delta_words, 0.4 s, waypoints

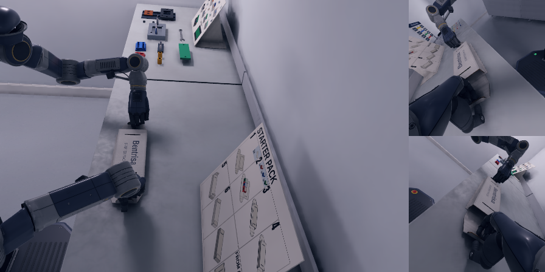R -153 779 645, 1 100 -3, -6 3 100, 6, tips 17 32 107, 18 62 108, 6 43 74, -10 40 66, -21 39 59. L -194 783 1037, 0 100 0, -13 0 99, 5, tips 17 -32 107, 18 -62 108, 6 -43 74, -10 -40 66, -21 -39 60. Base. Camera 1634, 6 61 79, 99 -10 0

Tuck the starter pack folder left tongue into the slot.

R down 1 close 6t500503500i501491500m500500499r500500500l500500500 L down 1 tipaway 0 close 5t500497500i501508500m500500500r500500500l500500500 B500500500
